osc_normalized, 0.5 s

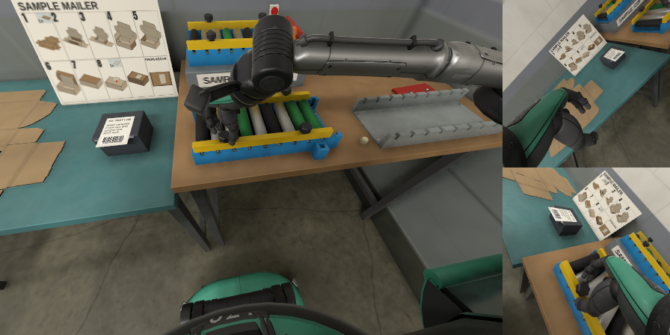R 460 -13 945, 0 0 -100, 84 55 0, 40, tips 15 19 125, 23 74 126, 7 75 126, -10 39 64, -22 40 59. L 274 559 1063, 1 0 -100, -98 19 -1, 46, tips 15 -16 124, 24 -78 126, 7 -77 125, -10 -40 66, -22 -39 59. Base. Head -10 45. Camera 153 -14 1241, 56 -12 -82, -17 -98 3

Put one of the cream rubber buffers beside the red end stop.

[-0.003, -0.093, 0.229, 0.002, -0.002, -0.028, 0.16, 0.000, 0.000, 0.000, 0.000, 0.000, 0.000, 0.000, 0.000, 0.000, 0.000, 0.005, 0.008, 0.005, -0.006, 0.005, 0.000, 0.000, 0.000, 0.000, 0.000, 0.000, 0.05, 0.000, 0.000, 0.000, 0.000, 0.000, 0.000, 0.000, 0.000, 0.000, 0.000, 0.000, 0.000, 0.000, 0.000, 0.000, 0.000, 0.000, 0.000, 0.000, 0.000]
